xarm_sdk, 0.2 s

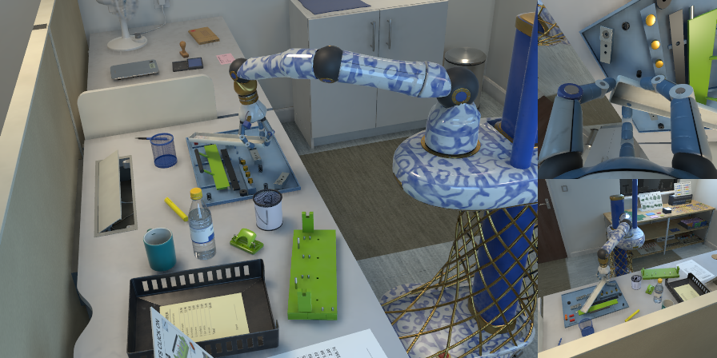R 534 -350 144, -16 0 -99, 62 -78 -10, 43, tips 0 -26 145, 24 15 146, -29 16 146. Base. Camera 826 1358 1106, -15 -83 -54, -97 22 -6
arm.set_servo_cartesian([533.8, -350.4, 144.4, -174.2, 6.9, 39.0])
arm.set_gripper_position(256)
arm.move_thumb(0.0, -26.4, 144.7)
arm.move_index(24.5, 15.1, 146.1)
arm.move_middle(-28.9, 16.2, 146.4)
base.move(0.0, 0.0, 0.0)

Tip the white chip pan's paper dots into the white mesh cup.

arm.set_servo_cartesian([552.1, -345.4, 163.2, -171.3, 9.5, 60.9])
arm.set_gripper_position(167)
arm.move_thumb(-1.0, -17.4, 141.7)
arm.move_index(3.5, 7.3, 137.8)
arm.move_middle(-4.9, 6.2, 136.4)
base.move(0.1, 0.2, 0.0)
